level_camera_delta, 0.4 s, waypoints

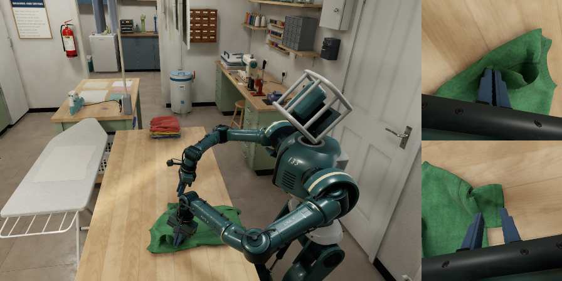R -124 823 1075, -30 95 -6, -20 0 98, 28. L -112 888 839, -24 97 -5, -85 -18 49, 3. Base. Camera 1790, 1 46 89, 100 -2 0

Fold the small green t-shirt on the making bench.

R499500501497500500500 L497480503490509502502 B500500500
